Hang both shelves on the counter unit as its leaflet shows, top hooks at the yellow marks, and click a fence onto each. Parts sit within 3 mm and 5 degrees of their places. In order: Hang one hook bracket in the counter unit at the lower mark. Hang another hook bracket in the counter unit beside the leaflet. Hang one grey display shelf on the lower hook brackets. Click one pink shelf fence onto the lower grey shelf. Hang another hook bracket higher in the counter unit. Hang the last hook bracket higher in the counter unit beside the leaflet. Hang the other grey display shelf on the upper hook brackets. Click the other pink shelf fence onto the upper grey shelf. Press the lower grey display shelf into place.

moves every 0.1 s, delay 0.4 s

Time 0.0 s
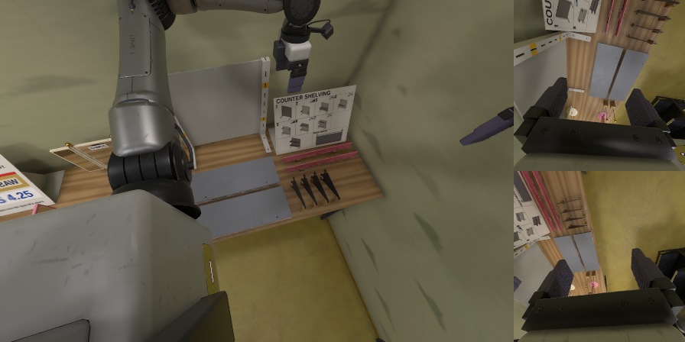C564 R582552277501600500527500404094e567536202 L521584369500600500525500403094e439537371 E574564

hold
L500500496
L500500491
L500499484
L500498478
L500498473
L500498468
L500498466
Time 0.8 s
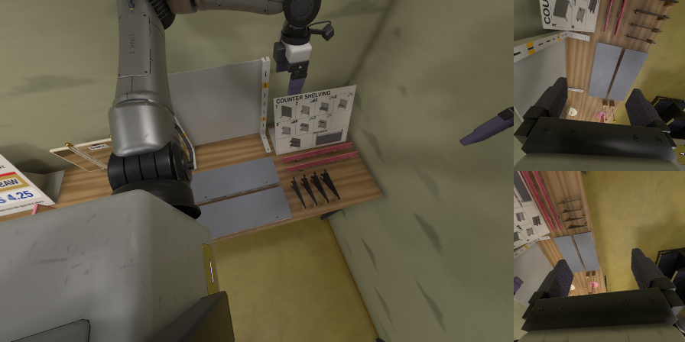C564 R582552277501600501527500404094e567536202 L521584365500600500525500403094e439536371 E574564

L500497465
L500497465
L501498466
L501498468
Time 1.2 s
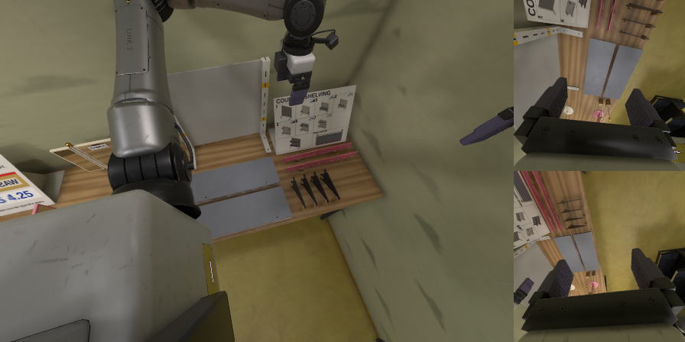C564 R582552277501600500527500404094e567536202 L521583350500600501525501403094e441531369 E574564

L500498472
L500498477
L499499483
L500500490
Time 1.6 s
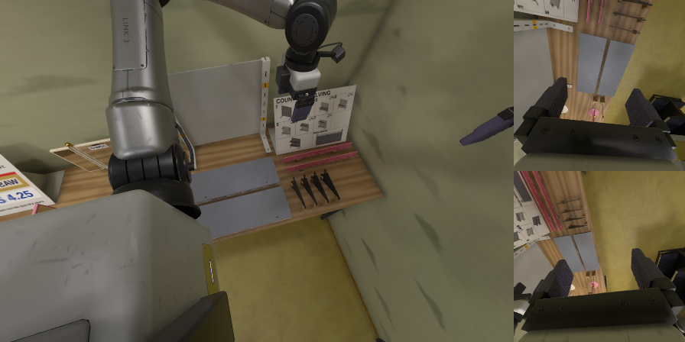C564 R582552277501600500527500404094e567536202 L521582337500600501525501403094e445523366 E574564

L500500496
hold
hold
hold
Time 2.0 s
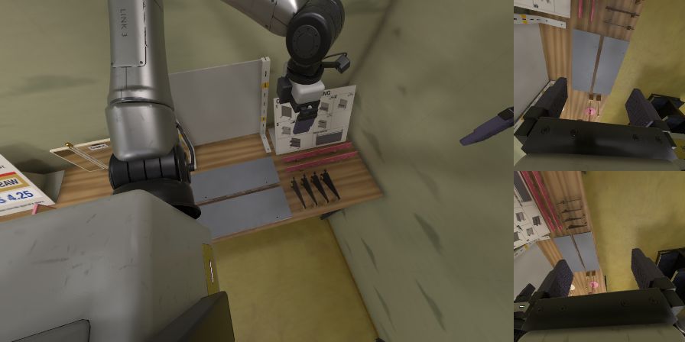C564 R582552277501600500527500404094e567536202 L521582330500600501525501403094e448519364 E574564

B500500502
B500500506
B500500513
B500500519
B500500526
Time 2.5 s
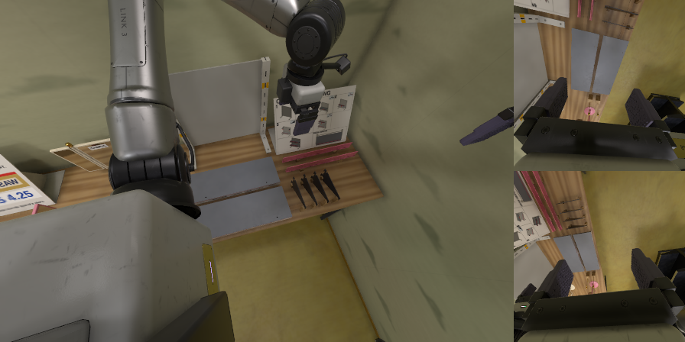C564 R582552278501600501527500404094e567536202 L521582330500600500526500403094e448519364 E574564

B500500532
B500500538
B500500544
B500500549
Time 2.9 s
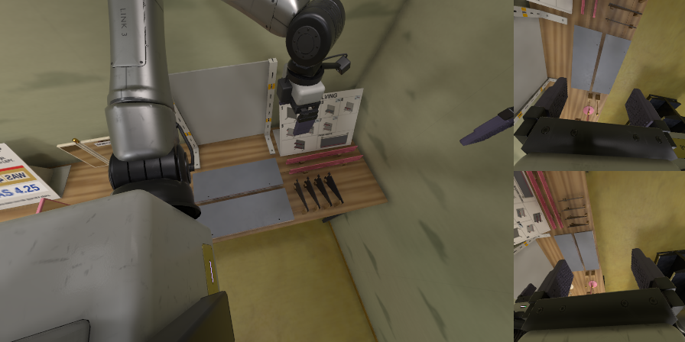C564 R584553280501600501529500404094e571537204 L521583330500600500528500404094e448521363 E574564

B500500554
B500500559
B500500564
B500500568
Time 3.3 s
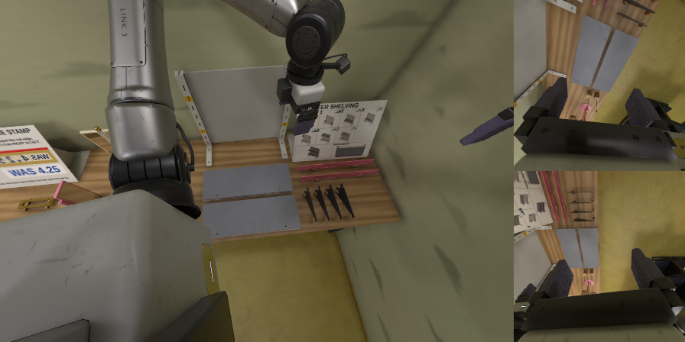C563 R589555282501600500530500404094e575539206 L526585332500600500528500404094e452522365 E574564

B500500572
B500500575
B500500578
B500500580
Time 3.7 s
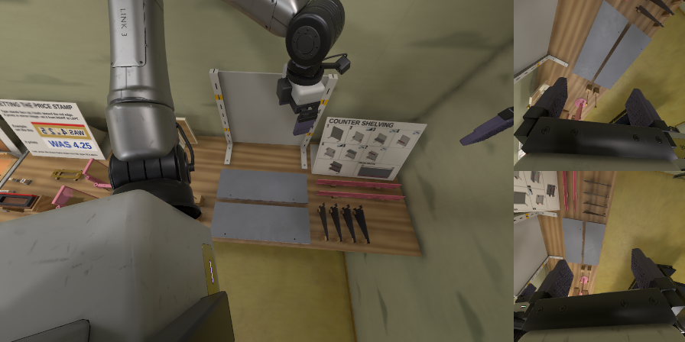C564 R581550287501600500532500405094e570534211 L517580336500600500530500405094e443518367 E574564

B500500583
B500500584
B500500585
B500500585
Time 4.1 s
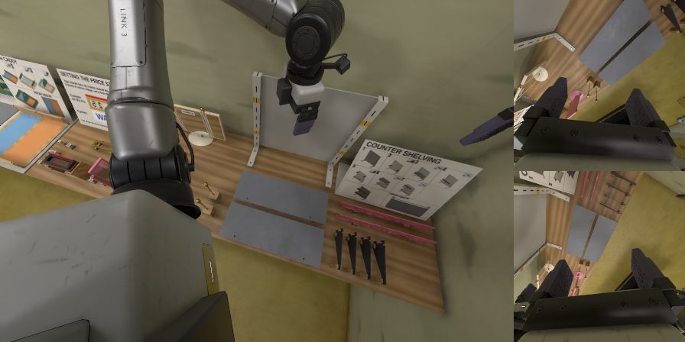C563 R582552283501600500533500406094e572537207 L517582332500600500531500405094e443520361 E574564

B500500585
B500500585
B500500584
B500500583
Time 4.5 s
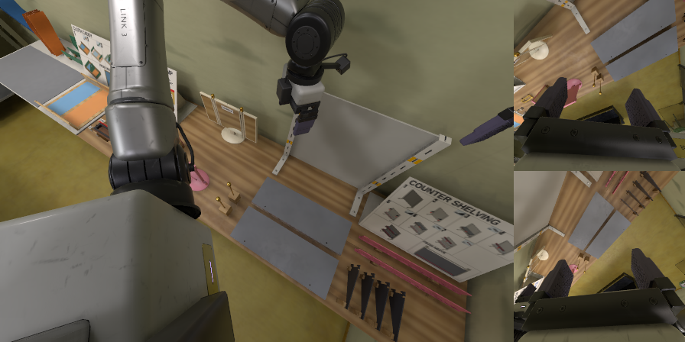C563 R580552289501600500536500407094e571536209 L513582335500600500534500406094e442519364 E574564

B500500580
B500500578
B500500575
B500500571
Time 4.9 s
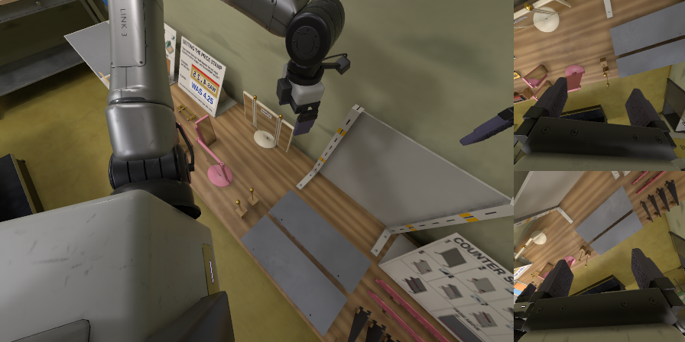C563 R580557288501600500535500406094e570541208 L514587335500600500534500406094e443525364 E574564

B500500567
B500500564
B500500559
B500500554
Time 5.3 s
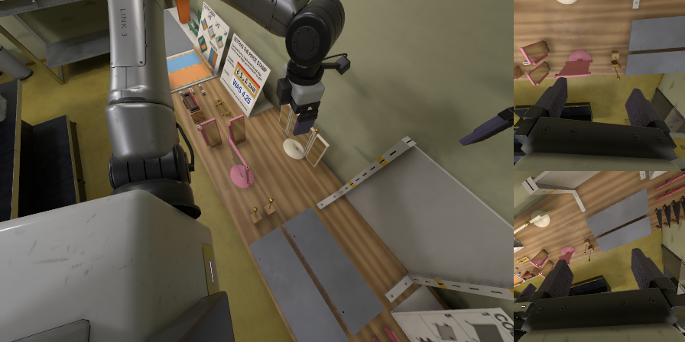C563 R579553288501600500535500406094e569537209 L514583335500600500533500406094e442521364 E574564

B500500549
B500500543
B500500537
B500500532
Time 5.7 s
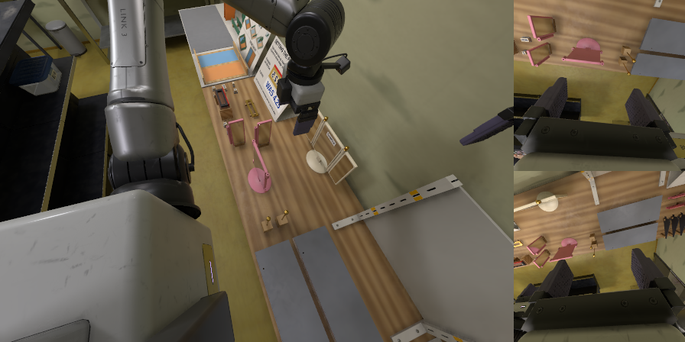C564 R582551282501600500531500405094e570535206 L518581332500600500530500404094e444519363 E574564

B500500526
B500500519
B500500512
B500500506
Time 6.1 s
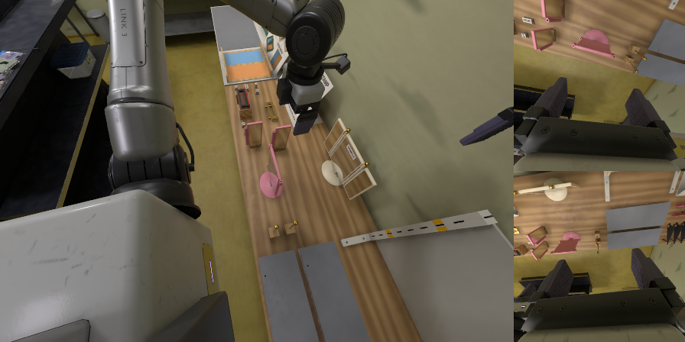C563 R586552281501600500529500404094e573536205 L523582331500600500527500404094e450520364 E574564

hold
hold
hold
R500503500 L500503500
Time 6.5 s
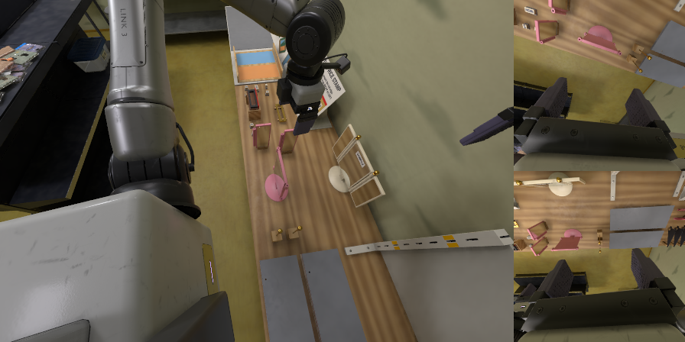C564 R583553279501600500528500404094e569537203 L521583330500600500527500404094e448520363 E574564

R500509500e500509500 L500509500e500509500
R500517500e500517500 L500517500e499518500
R499523500e500523500 L499523500e500523500
R500525500e501524499 L500525500e501522501
R500525500e501523499 L500525500e501521501
R500521500e500520500 L500522500e500521500
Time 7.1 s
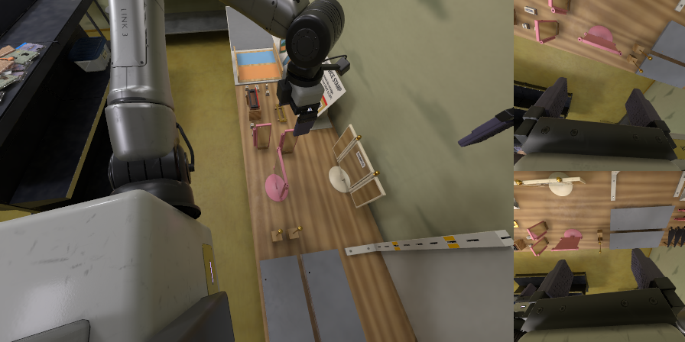C564 R584555278501600501528500404094e569541202 L521585330500600500526500404094e449524364 E574564

R500520500e499520500 L500520500e500521500
R500520500e500521500 L500520500e500521500
R500520500e500521500 L500520500e500520500
R500519500e499519501 L500519500e499520500
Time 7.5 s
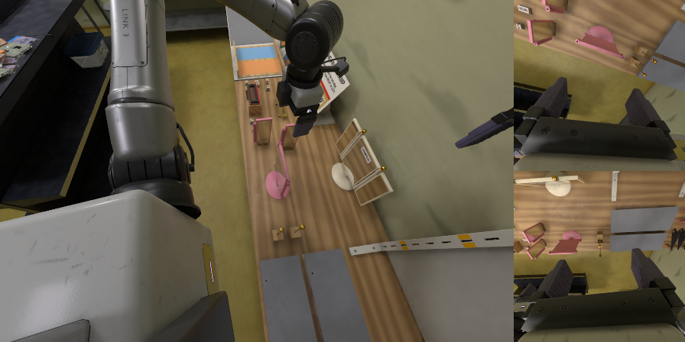C564 R585553278501600501527500404094e570538202 L524583330500600500525500403094e452520365 E574564

R500514500e498517502 L500514500e498519499
hold
R500501500 L500501500
hold
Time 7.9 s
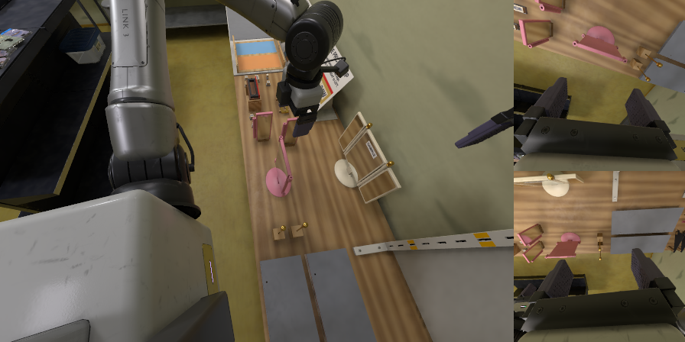C564 R584555278501600501527500404094e569539202 L523585330500600500525500403094e451522365 E574564

hold
hold
E499500
E489499
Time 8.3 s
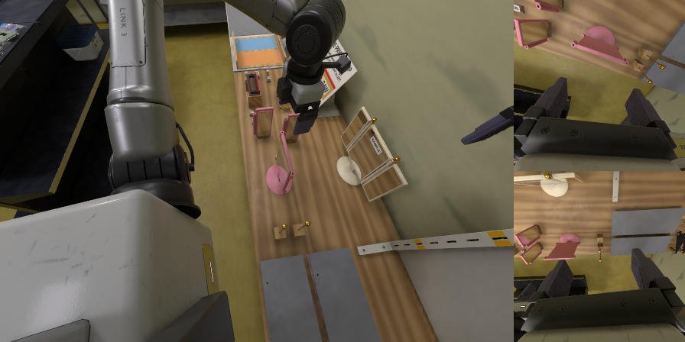C564 R586547280501600501526500403094e570532204 L525577332500600500524500403094e453515368 E574564

E469498
E442497
E413496
E386494
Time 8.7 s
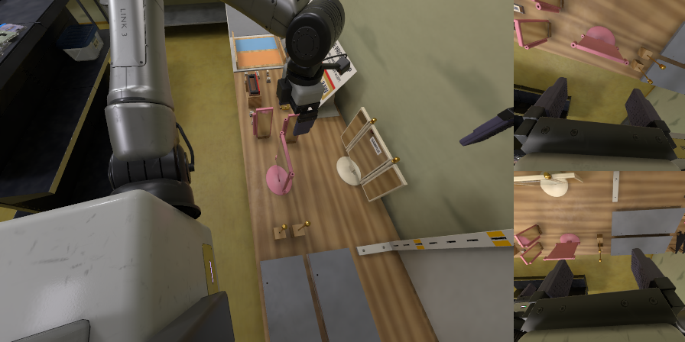C563 R586548279501600501526500403094e570532204 L525578332500600500524500403094e453515368 E574564

E363493
E346492
E334492
E330491
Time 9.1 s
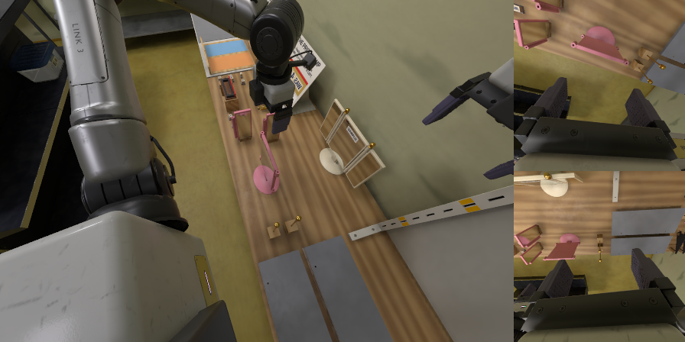C563 R578552288501600501541500409094e574536211 L509582331500600500539500408094e433519354 E559563

E332491
E341492
E356493
E377494
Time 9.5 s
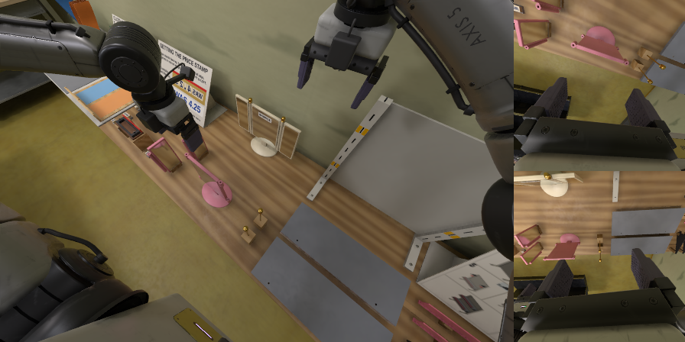C561 R535554323500600501585500448094e574538257 L454584320500600500584500446094e377521296 E521561

E403495
E432496
hold
hold
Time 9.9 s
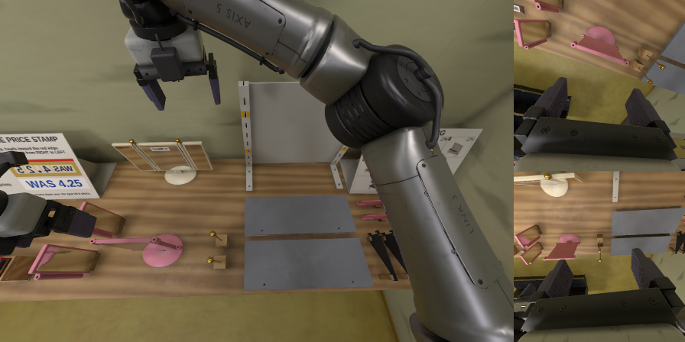C560 R469555324500600501599500515094e542540300 L410585269500600500599500513094e367523202 E482559

hold
hold
hold
hold
